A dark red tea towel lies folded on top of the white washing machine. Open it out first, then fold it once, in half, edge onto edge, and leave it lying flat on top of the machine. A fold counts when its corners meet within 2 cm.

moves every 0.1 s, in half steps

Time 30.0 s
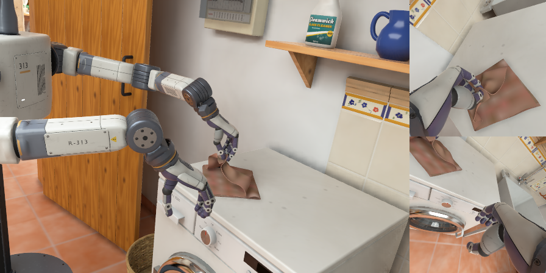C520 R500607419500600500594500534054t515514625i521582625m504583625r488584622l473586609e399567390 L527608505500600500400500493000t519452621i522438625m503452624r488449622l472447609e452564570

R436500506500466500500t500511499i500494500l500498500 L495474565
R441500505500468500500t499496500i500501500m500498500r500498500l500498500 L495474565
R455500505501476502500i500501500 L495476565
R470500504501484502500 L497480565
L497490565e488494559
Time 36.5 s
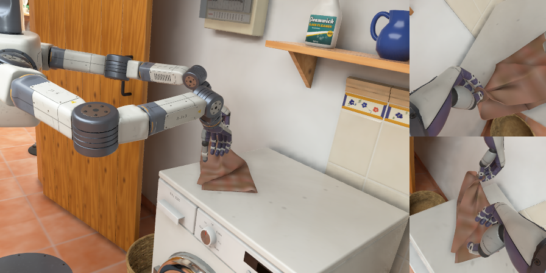C520 R516607504500600500544500590051t515514624i521580626m504581625r488582622l473583609e449568426 L524605555500600500400500493000t519452621i522438625m503452624r488449622l472447609e422561585

hold
R498514499500502500500
R496530499500504500500
R494552498500508500500
R494564498500510500500
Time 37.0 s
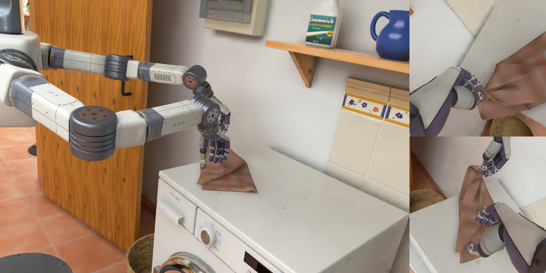C520 R515615504500600500547500588051t515514624i521580626m504581625r488582622l473583609e448570425 L524605555500600500400500493000t519452621i522438625m503452624r488449622l472447609e422561585

R494564500500508500500
R496552501
R498538499
R500526500
R500516500
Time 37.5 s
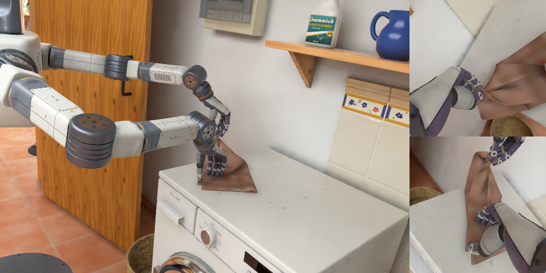C520 R515626504500600500550500587051t515514624i521580625m504580625r488582622l473583609e447574424 L524605555500600500400500493000t519452621i522438625m503452624r488449622l472447609e422561585

R500510500
hold
hold
R500506500t500505500i500495500m500495500r500495500l500495500
hold
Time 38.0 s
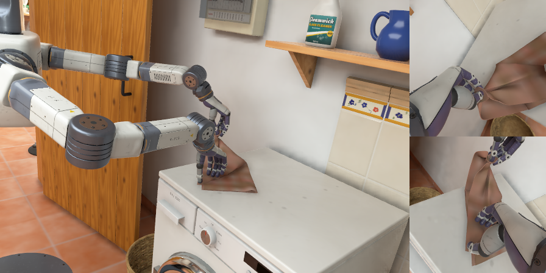C520 R515626504501600501550499587047t515516624i521579625m504578625r488579622l473580609e446574424 L524605555500600500400500493000t519452621i522438625m503452624r488449622l472447609e422561585

Ri500495500m500495500r500495500l500495500
Rt500504500i500495500m500495500r500495500l500495500
Ri500495500m500495500r500495500l500495500
Rt500503500i500495500m500495500r500495500l500495500
Rt500503500i500495500m500495500r500495500l500495500
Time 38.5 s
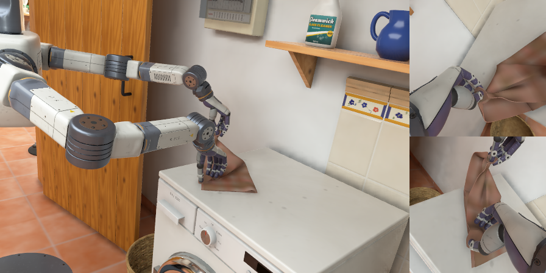C520 R515626504501600501550499587037t515520624i521573625m504572625r488572622l473574609e446574424 L524605555500600500400500493000t519452621i522438625m503452624r488449622l472447609e422561585

Rt500504500i500495500m500495500r500495500l500495500
Rt500504500i500495500m500495500r500495500l500495500
Rt500504500i500495500m500494500r500495500l500495500
Rt500504500i500494500m500494500r500495500l500495500
Rt500504500i500494500m500494500r500495500l500495500
